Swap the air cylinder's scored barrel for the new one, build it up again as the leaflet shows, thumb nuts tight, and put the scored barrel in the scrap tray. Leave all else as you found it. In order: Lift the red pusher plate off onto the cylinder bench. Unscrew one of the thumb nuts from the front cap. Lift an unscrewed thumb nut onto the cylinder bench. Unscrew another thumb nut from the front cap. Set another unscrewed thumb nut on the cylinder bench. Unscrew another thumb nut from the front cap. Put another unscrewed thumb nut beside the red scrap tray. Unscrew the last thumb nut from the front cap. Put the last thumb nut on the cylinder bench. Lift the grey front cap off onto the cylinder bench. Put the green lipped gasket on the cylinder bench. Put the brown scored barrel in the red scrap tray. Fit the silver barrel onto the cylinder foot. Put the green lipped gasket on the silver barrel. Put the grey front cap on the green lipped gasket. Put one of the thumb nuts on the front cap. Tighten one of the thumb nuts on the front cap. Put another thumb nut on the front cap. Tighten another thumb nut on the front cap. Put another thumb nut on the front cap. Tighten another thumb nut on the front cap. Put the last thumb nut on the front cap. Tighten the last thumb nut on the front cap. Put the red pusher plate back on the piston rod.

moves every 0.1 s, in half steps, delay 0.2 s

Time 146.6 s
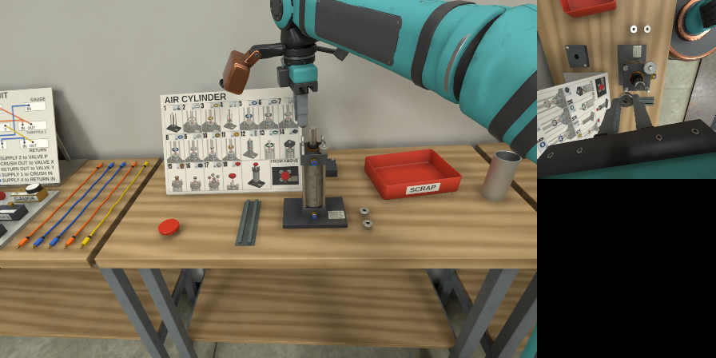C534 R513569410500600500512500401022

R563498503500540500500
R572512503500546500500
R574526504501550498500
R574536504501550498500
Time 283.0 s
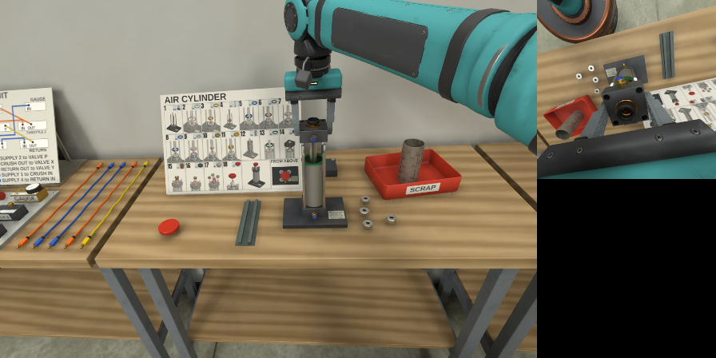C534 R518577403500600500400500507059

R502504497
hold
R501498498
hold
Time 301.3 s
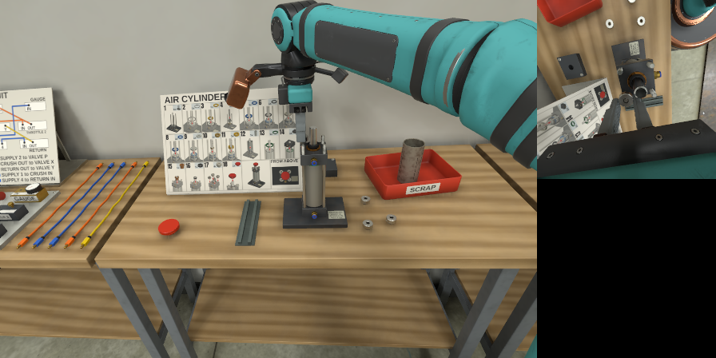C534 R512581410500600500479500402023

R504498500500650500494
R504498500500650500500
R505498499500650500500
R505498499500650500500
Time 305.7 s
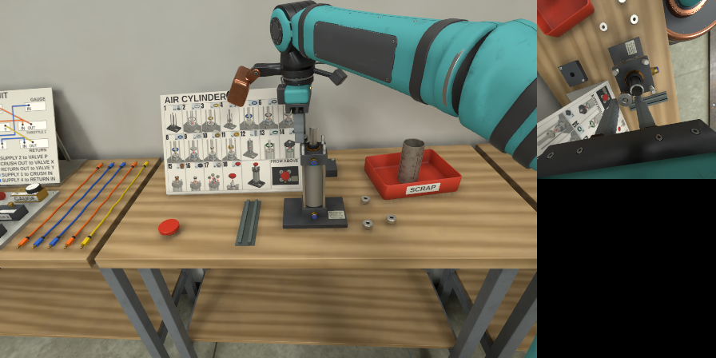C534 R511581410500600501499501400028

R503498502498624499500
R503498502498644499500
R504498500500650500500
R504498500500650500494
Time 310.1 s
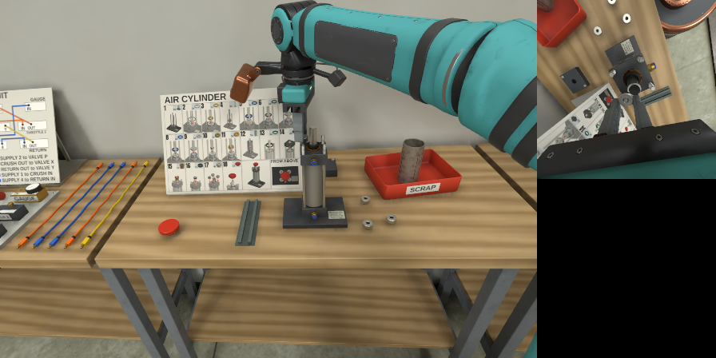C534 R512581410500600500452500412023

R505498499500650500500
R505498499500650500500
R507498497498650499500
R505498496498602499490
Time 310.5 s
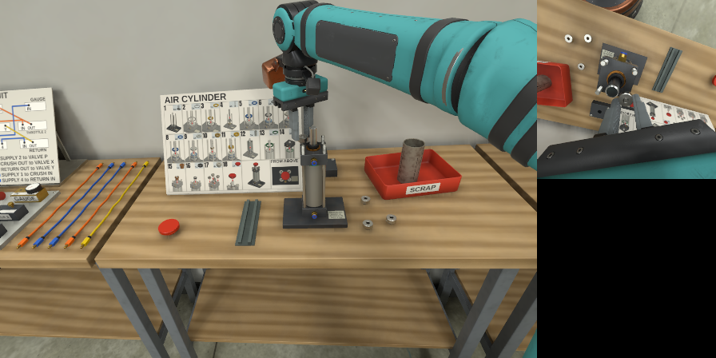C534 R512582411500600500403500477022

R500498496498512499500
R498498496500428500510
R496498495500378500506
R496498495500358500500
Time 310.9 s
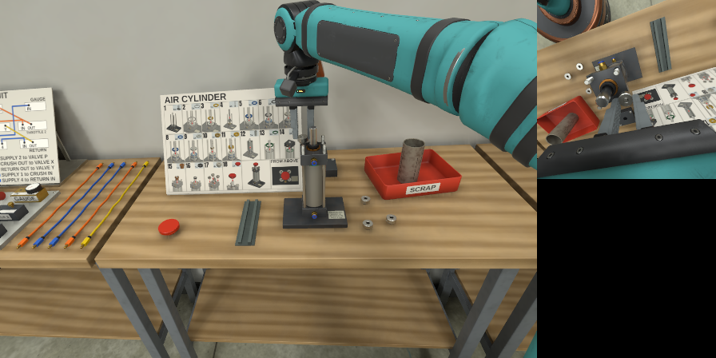C534 R513582411500600500400500503032

R498498496500352500500
R498498496500350500500
R499498495500350500500
R500496493500352500500
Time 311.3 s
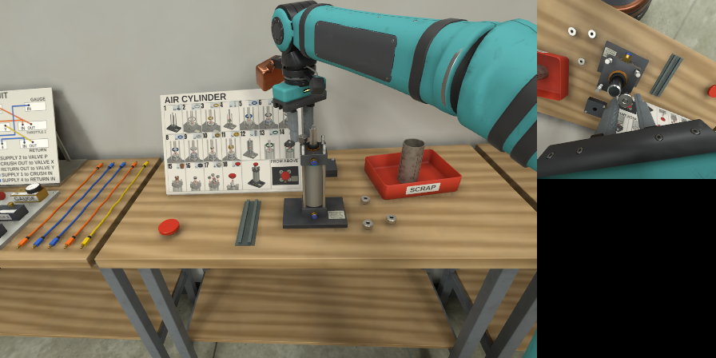C534 R512582410500600500429500430028

R500496493500352500500
R501498494499376502500
R502498497499420502500
hold
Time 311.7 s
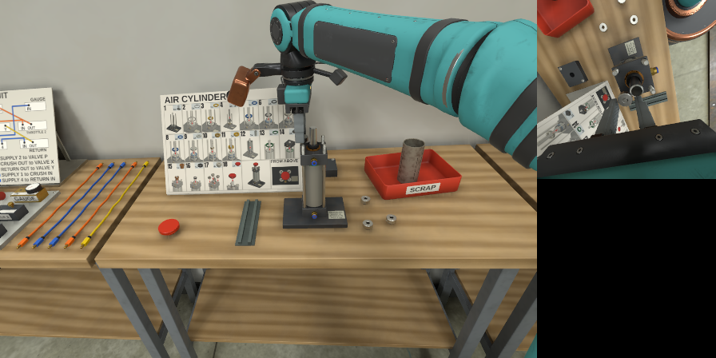C534 R511581410501600500502500400028

R501498498500488500500
hold
hold
R503498499500546500497
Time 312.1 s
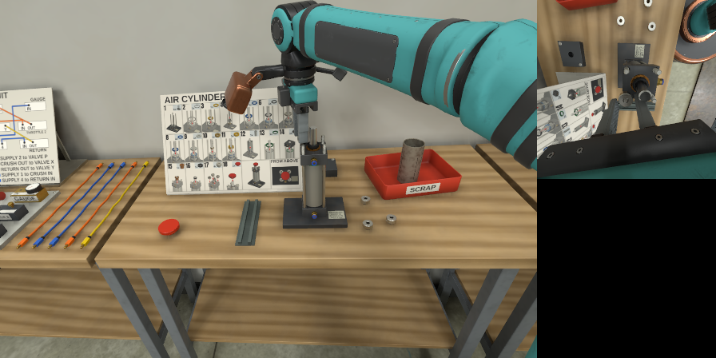C534 R512582410500600500518500402028

R502498501500594500490
R503498502500632500500
R503498502500644500500
R504498500500648500500
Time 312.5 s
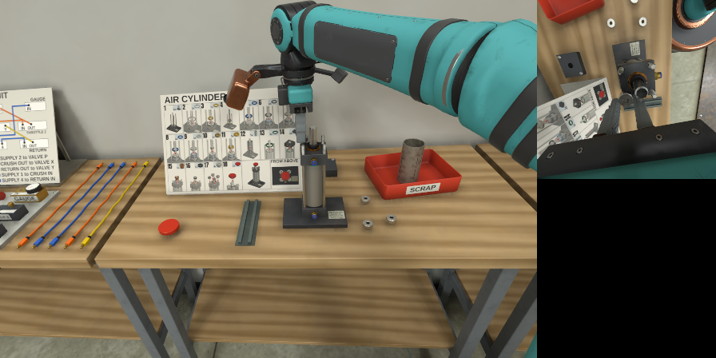C534 R512582410500600500480500402024

R504498500500650500492
R505498499500650500500
R505498499500650500500
R507498497500650500500
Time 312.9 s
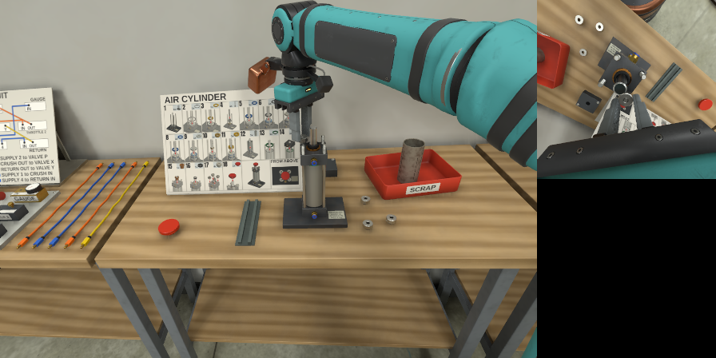C534 R512582411500600500414500449024

R505496496500634500508
R502496497500556500500
R499496497500468500510
R497498498501396498505
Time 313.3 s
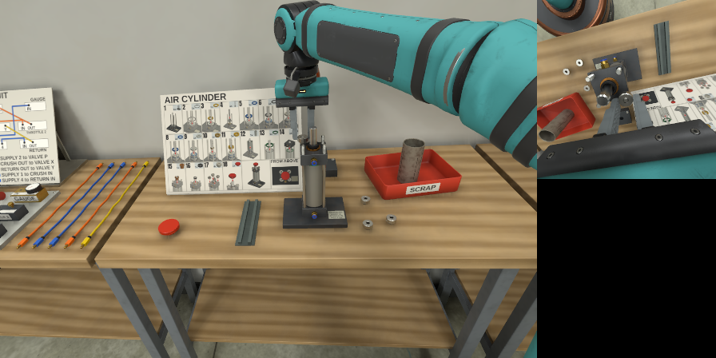C534 R513582411500600500401500517024

R498498496500364500500
R498498496500354500500
R499498495500352500500
R499498495500350500500
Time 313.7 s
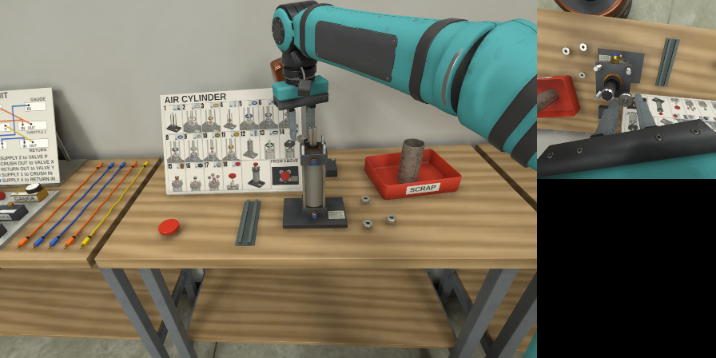C534 R512582411500600500410500456029

R499498495500350500500
R500496493500350500500
R500498493500366500496
R500498496499444502500
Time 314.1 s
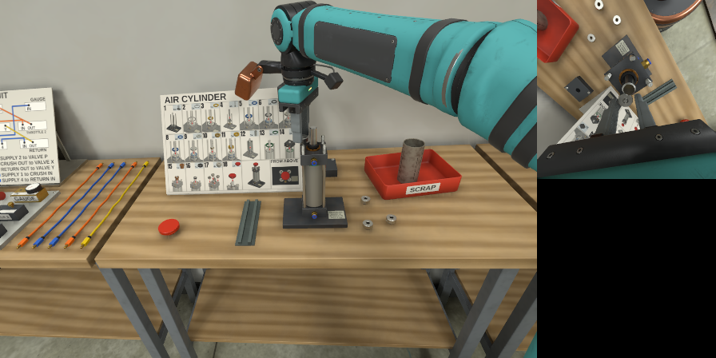C534 R512582410501600500473500404029

R501498498499534502493
R502498501499606502500
R503498502500638500500
R503498502500648500500
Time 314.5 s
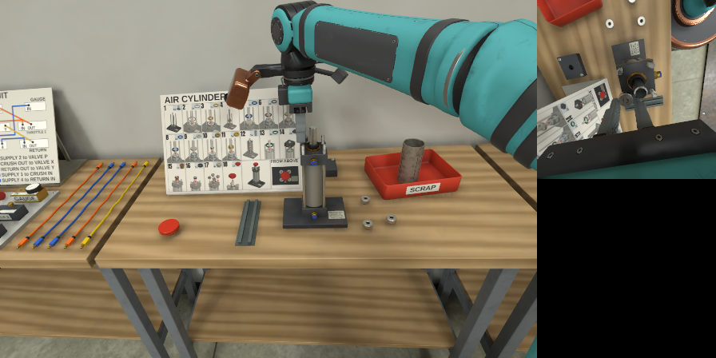C534 R512582410500600500480500402024

R504498500500650500492
R504498500500652500500
R505498499500652500500
R505498499500652500500
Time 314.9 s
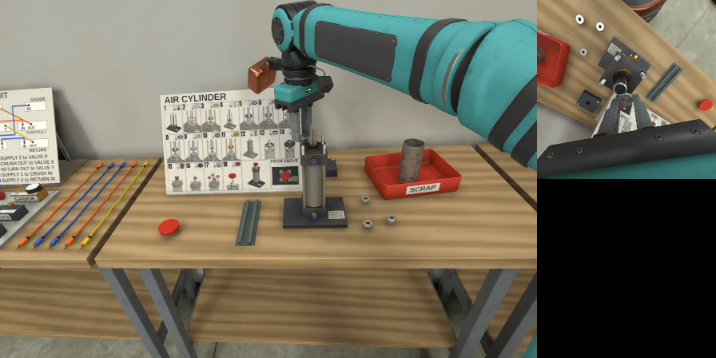C534 R512582411500600500415500448023

R505498496500636500508
R502498497500558500500
R499498497500468500510
R497498498500398500505
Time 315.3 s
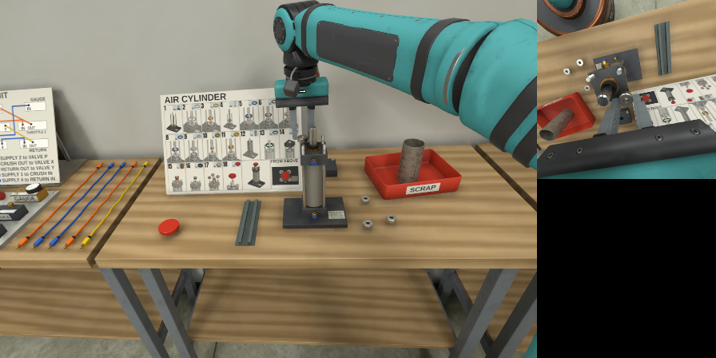C534 R513582411500600500401500517023

R497498498500364500500
R498498496500354500500
R498496496500352500500
R499496495500350500500
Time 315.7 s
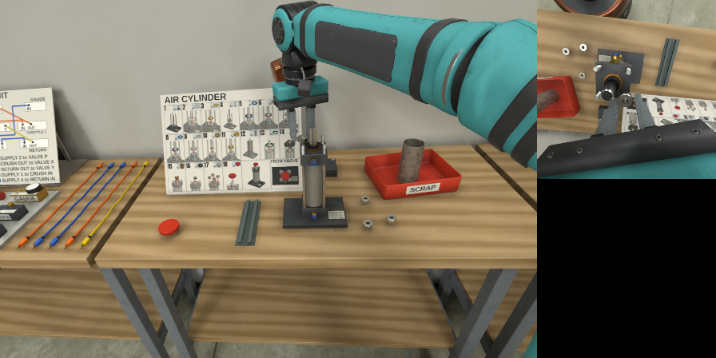C534 R512582411500600500411500455028

R499498495500350500500
R500498493500350500500
R501498494499366502497
R502498497499444502500
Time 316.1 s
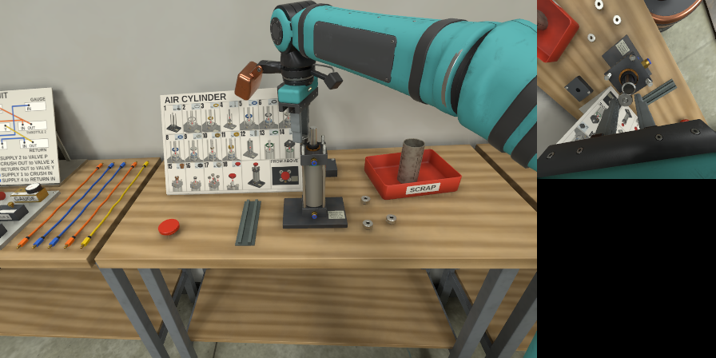C534 R512582410501600500473501404028

R503498499499534502493
R502498501500606500500
R502498501500638500500
R503498502500648500500
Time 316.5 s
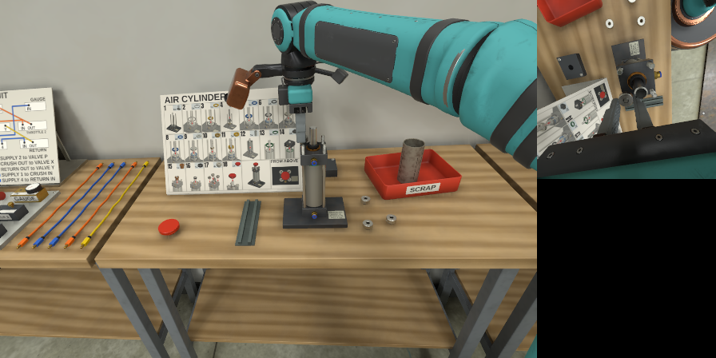C534 R512582410500600500480500402023

R504498500500650500494
R504498500500650500500
R505498499500650500500
R505498499500650500500
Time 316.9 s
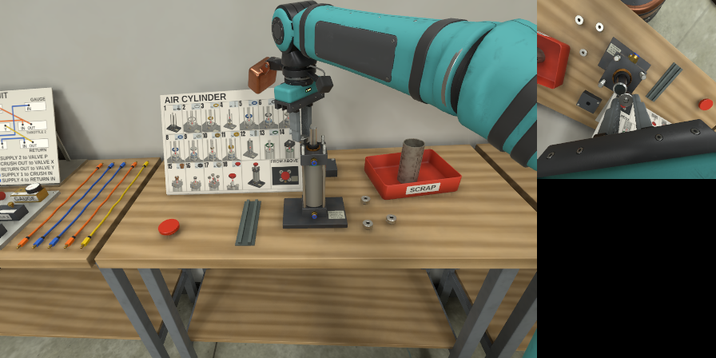C534 R512582411500600500414500449022

R505498496500634500490
R502498497500556500500
R499498497500466500510
R498498496500396500506
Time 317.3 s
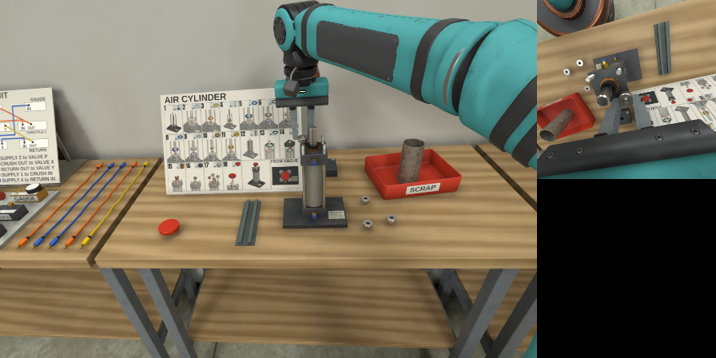C534 R513582411500600500401500517022

R496498495500364500500
R498498496500354500500
R498498496500352500500
R498496496500350500500
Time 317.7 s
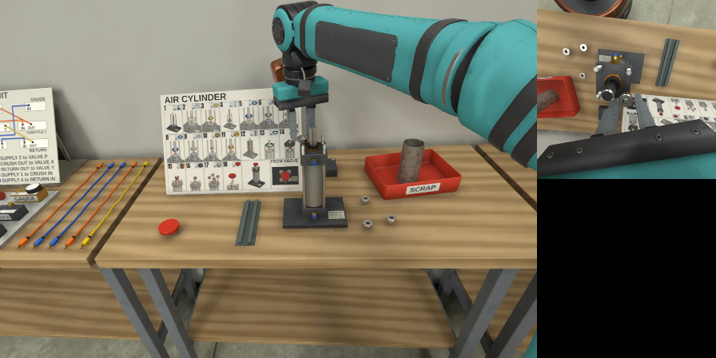C534 R512582410500600500410500455028

R499496495500350500500
R500496493499350502500
R501498494499366502497
R502498497499444502500
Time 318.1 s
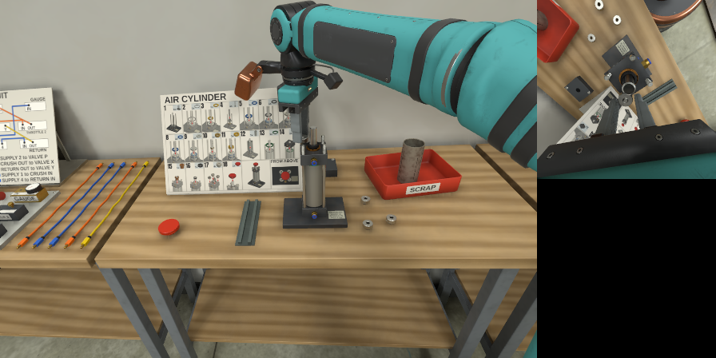C534 R512582410501600500473500404028

R503498499500534500490
R502498501500606500500
R502498501500638500500
R503498502500648500500
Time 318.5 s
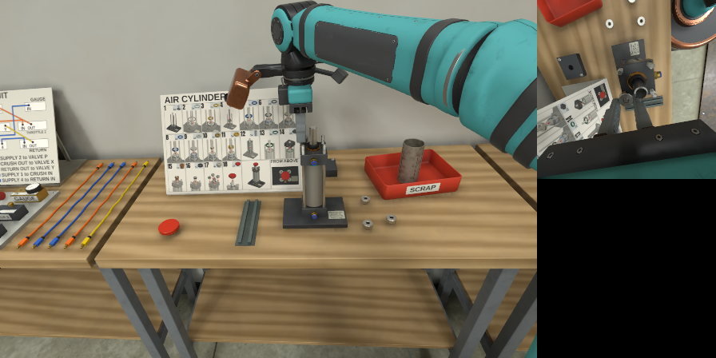C534 R512582410500600500480500402023

R504498500500650500494
R504498500500650500500
R505498499500650500500
R505498499500650500500
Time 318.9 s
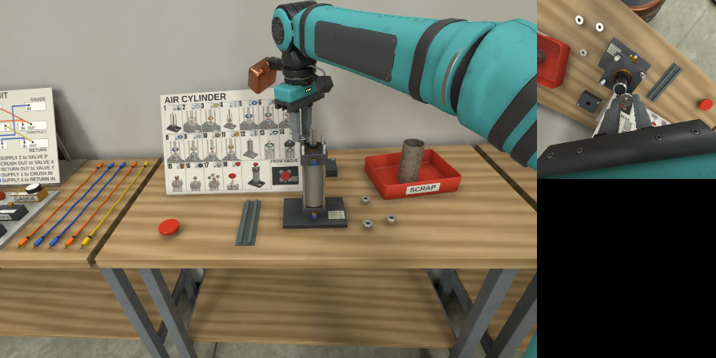C534 R512582411500600500414500448022

R504498498500634500490
R502498497500558500500
R499498497500468500510
R498498496500396500506
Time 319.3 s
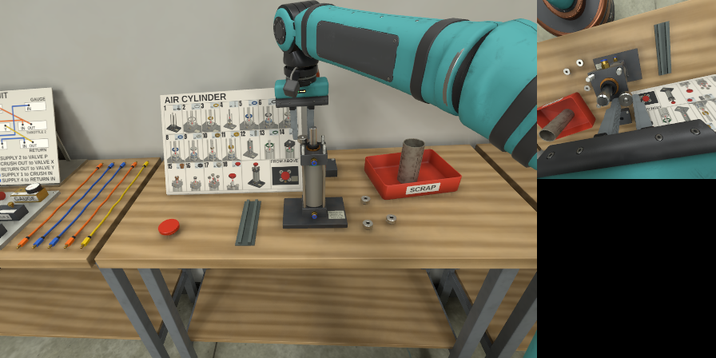C534 R513582411500600500401500517022

R498498496500364500500
R498498496500354500500
R498498496500352500500
R496498495500350500500
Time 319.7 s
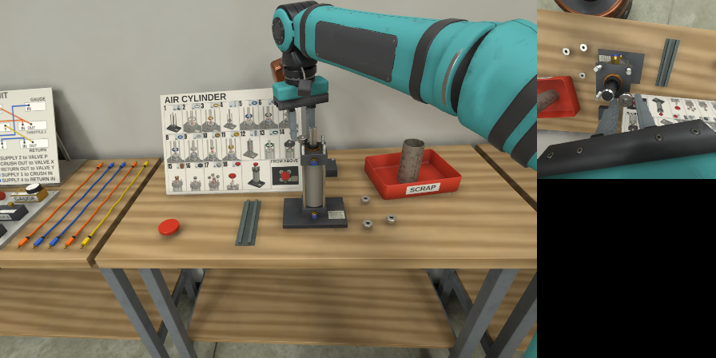C534 R512582411500600500410500456028

R499498495500350500500
R500496493499350502500
R501496494499358502500
R501498494499398502500
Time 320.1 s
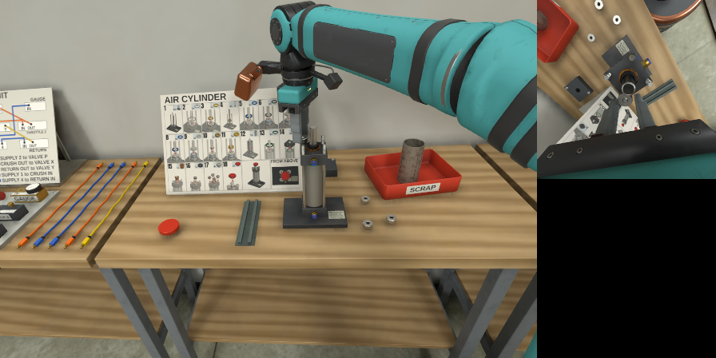C534 R512582410501600500473500404028

R502498497500442500500
hold
R501498498
hold
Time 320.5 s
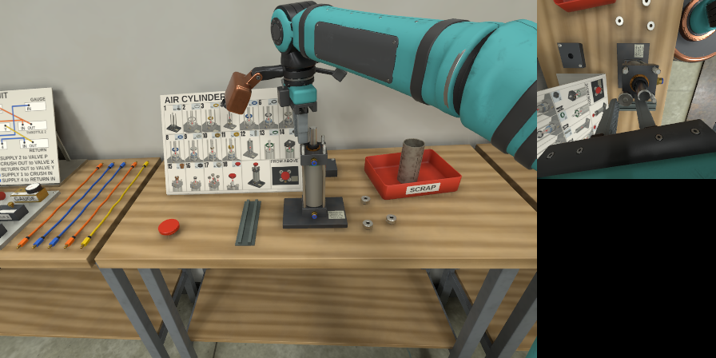C534 R512582409500600500518500402028

hold
R502498501500548500497
R502498501500594500500
R502498504500632500492
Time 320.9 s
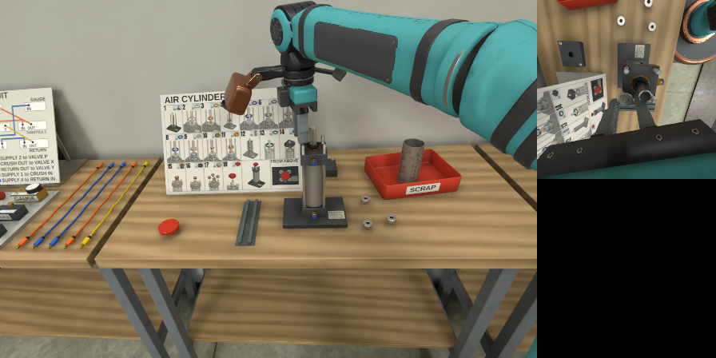C534 R512582410501600500514500401027

R503498502500644500500
R504496500502648501500
R504496500502648501500
R505496499502648501494
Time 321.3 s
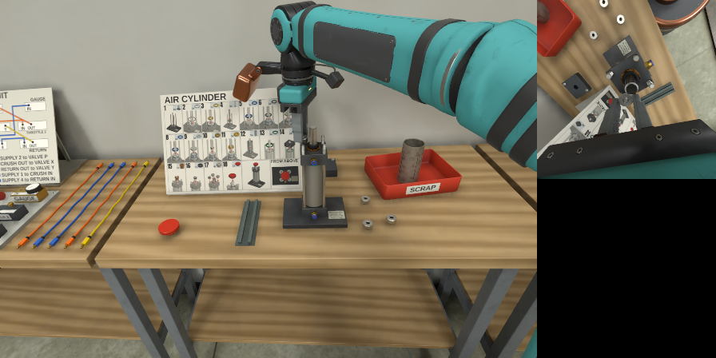C534 R512582411500600499442500418023

R505496499500648500500
R507496497500650500500
R505496496498634499490
R502496497500556500500
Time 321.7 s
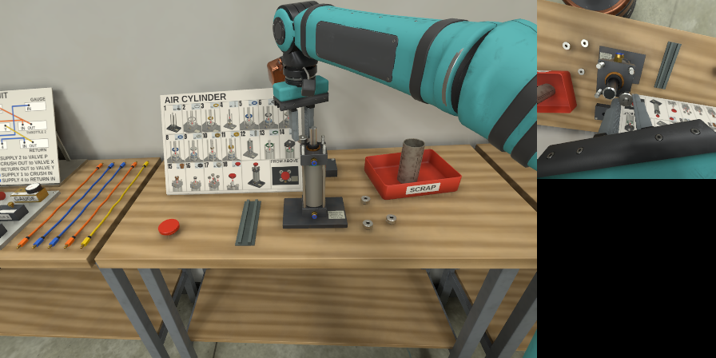C534 R513582411500600500401500488022

R500496496500466500510
R496496495500396500506
R496498495500364500500
R497498498500354500500
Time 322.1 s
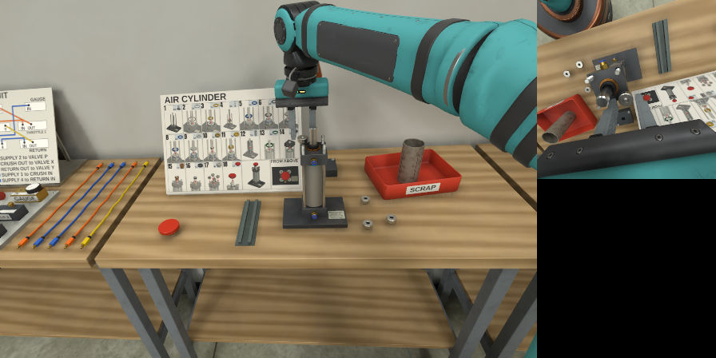C534 R513582411500600500400500494030

R498498496500350500500
R499498495500350500500
R500498493500350500500
R500498493500352500500
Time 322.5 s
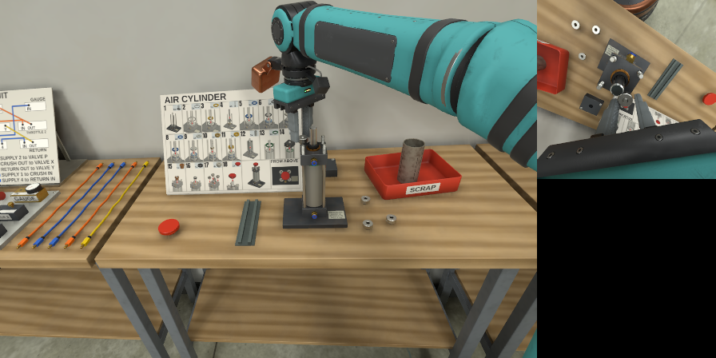C534 R512582410500600500436500423028

R501498494500366500497
R502498497500444500500
R502498501499534502490
R502498501499604502500
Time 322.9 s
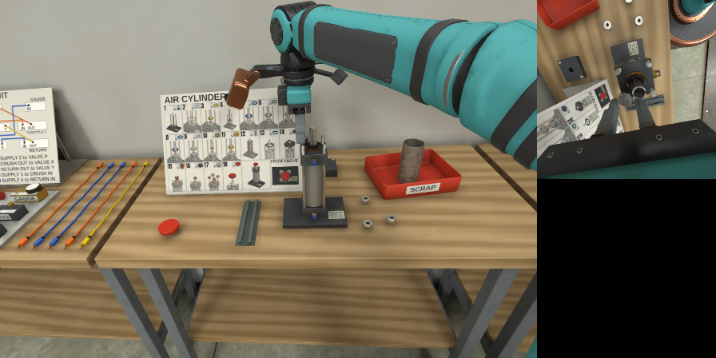C534 R512582410501600501503501400025

R502498501499638502500
R503498502500646500500
R504498500500650500494
R504498500500650500500
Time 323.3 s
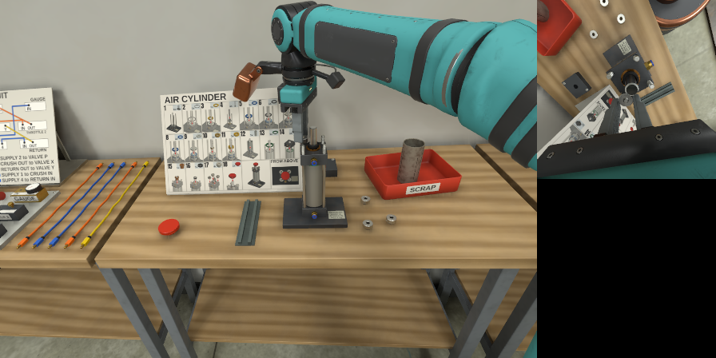C534 R512582410500600500443500418022

R505498499500650500500
R505498499500650500500
R505498496500636500510
R502498497500566500506
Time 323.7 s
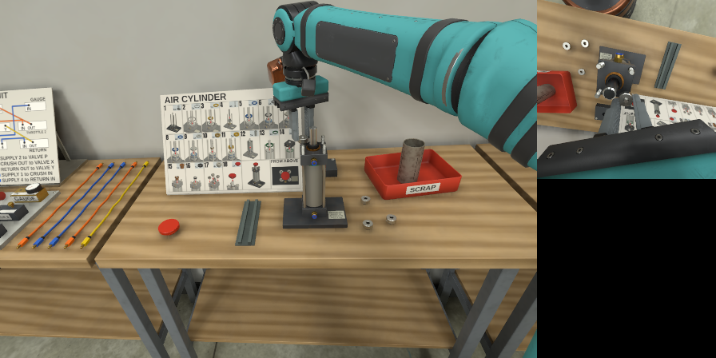C534 R513582411500600500401500488022

R499498497500484500500
R499498497500418500500
R499500497500390500500
R500500496500380500500
